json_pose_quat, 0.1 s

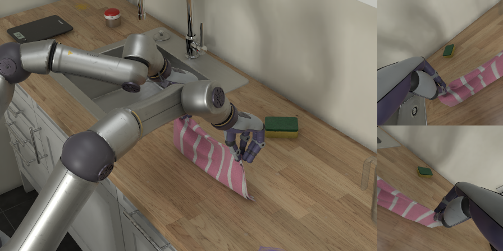R 658 -151 138, 0 0 -100, 100 7 0, 0, tips 16 40 137, 23 54 138, 5 53 137, -12 53 133. L 640 77 139, 0 1 -100, -100 -8 0, 0, tips 17 -42 138, 23 -56 138, 5 -51 137, -12 -53 134. Camera -16 -1074 1042, 40 71 -58, 85 -52 -4
{"right": {"position": [0.658, -0.151, 0.138], "rotation": [0.003, 0.682, 0.732, 0.001], "gripper": 0.000, "thumb": [0.016, 0.040, 0.137], "index": [0.023, 0.054, 0.138], "middle": [0.005, 0.053, 0.137], "ring": [-0.012, 0.053, 0.133]}, "left": {"position": [0.640, 0.077, 0.139], "rotation": [0.002, -0.734, 0.680, 0.003], "gripper": 0.000, "thumb": [0.017, -0.042, 0.138], "index": [0.023, -0.056, 0.138], "middle": [0.005, -0.051, 0.137], "ring": [-0.012, -0.053, 0.134]}}

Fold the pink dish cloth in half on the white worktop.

{"right": {"position": [0.629, -0.154, 0.115], "rotation": [0.001, 0.681, 0.732, 0.001], "thumb": [0.020, 0.069, 0.124], "index": [0.022, 0.037, 0.130], "middle": [0.005, 0.047, 0.134]}, "left": {"position": [0.611, 0.075, 0.116], "rotation": [0.000, -0.733, 0.680, 0.003], "thumb": [0.020, -0.074, 0.124], "index": [0.022, -0.038, 0.130], "middle": [0.005, -0.044, 0.133]}}
